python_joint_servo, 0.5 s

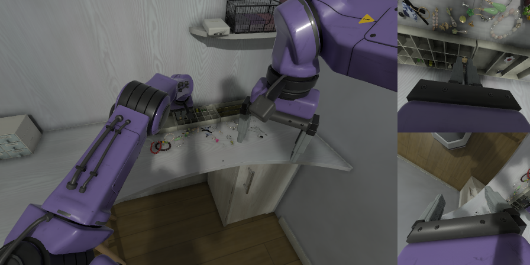R joints 142 4 69 79 109 109 -151, 421 53 329, 0 0 -100, 0 100 0, 94. L joints 112 7 -20 49 20 -52 43, 693 461 63, 26 26 -93, -71 71 0, 11. Torso joints 630. Camera 123 42 602, 64 36 -68, 49 -87 0
right.servo_j([2.477, 0.076, 1.204, 1.377, 1.894, 1.894, -2.633])
right.gripper.move(0.094)
left.servo_j([1.954, 0.128, -0.357, 0.861, 0.352, -0.914, 0.751])
left.gripper.move(0.011)
torso.move(0.630)

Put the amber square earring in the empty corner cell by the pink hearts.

right.servo_j([2.476, 0.075, 1.203, 1.375, 1.894, 1.895, -2.634])
left.servo_j([1.924, 0.121, -0.356, 0.855, 0.351, -0.891, 0.762])
left.gripper.move(0.008)
